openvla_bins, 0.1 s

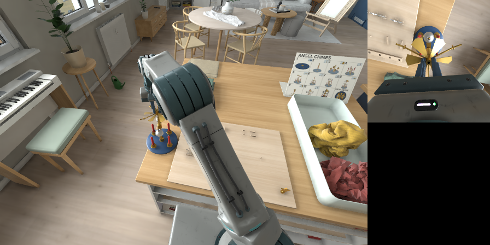R -125 -58 769, 0 68 74, -99 13 -11, 15. Base. Head 10 48. Camera 783, 0 -67 -74

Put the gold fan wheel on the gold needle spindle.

128 129 129 128 128 128 0 128 128 128 128 128
